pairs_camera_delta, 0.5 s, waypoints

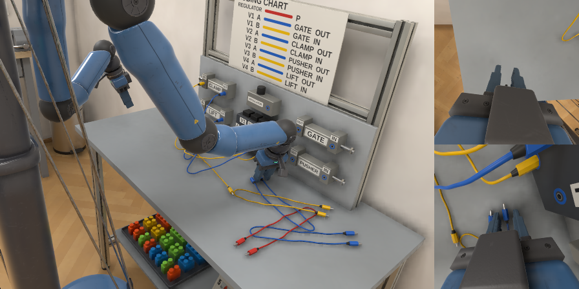R 153 109 1265, -21 67 71, 90 -14 40, 29. L -350 -165 1453, 23 76 60, 48 45 -75, 25. Base. Camera 702, 8 -88 -48

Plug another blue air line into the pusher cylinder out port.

R: position x=+0 y=+1 z=+1 grip=-29 | L: position x=+0 y=+0 z=+0 | base forward=+0 left=+0 turn_left=+0.0
